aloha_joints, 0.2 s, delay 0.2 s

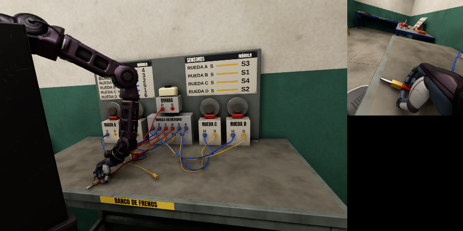R joints 147 119 121 78 -133 -38 -158, 55 -283 -1, -8 44 -90, 98 18 0, 10, tips 14 23 90, 15 55 92, 5 37 62, -8 34 55, -18 32 50. Torso joints 937. Base. Camera -701 -34 423, 72 -66 -22, -68 -73 -7
[2.571, 2.085, 2.118, 1.359, -2.313, -0.658, -2.761, 0.13, 0.014, 0.023, 0.090, 0.015, 0.055, 0.092, 0.005, 0.037, 0.062, -0.008, 0.034, 0.055, -0.018, 0.032, 0.050, 0.937, 0.000, 0.000, 0.000]

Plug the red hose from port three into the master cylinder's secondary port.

[2.564, 2.087, 2.123, 1.368, -2.307, -0.654, -2.773, 0.13, 0.014, 0.023, 0.090, 0.015, 0.056, 0.092, 0.005, 0.037, 0.062, -0.008, 0.034, 0.055, -0.017, 0.033, 0.049, 0.937, 0.000, 0.000, 0.000]
